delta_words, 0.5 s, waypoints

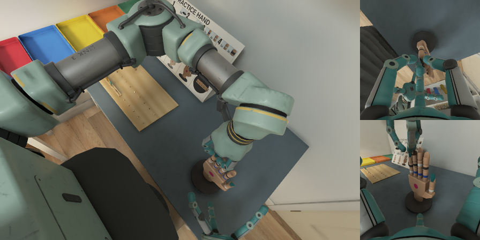R 180 527 32, 16 0 99, 85 50 -14, 142, tips 0 -109 127, 96 55 129, -96 55 129. L 162 464 144, 0 100 0, 74 0 67, 18, tips 0 17 147, 14 -8 147, -15 -9 147. Base. Camera 690, 10 88 46, 99 -11 0

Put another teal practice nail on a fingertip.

R right 0 tipaway 0t500500500i500500500m500500500 L left 23 up 37 away 17 close 1t500500500i500500500m500500500 B500500500
